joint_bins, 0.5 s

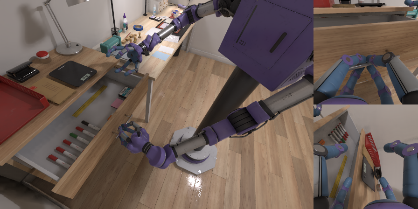R joints -24 62 111 17 7 101, 612 -390 992, 91 38 -15, 41 -83 39, 127, tips 0 -74 179, 73 0 179, 0 73 179, -73 0 179. L joints 26 -10 45 -121 68 -168, 697 -95 790, 38 -90 -21, -60 -41 69, 14, tips 0 14 177, 10 0 178, -1 -19 178, -19 -2 177. Camera 767 313 1493, -35 -54 -77, -89 44 10

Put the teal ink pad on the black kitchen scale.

145 104 150 171 26 167 167 128 128 128 128 128 128 128 128 128 128 128 128 128 128 128 128 128 128 0 128 128 128 128 127 128 129 128 128 127 129 128
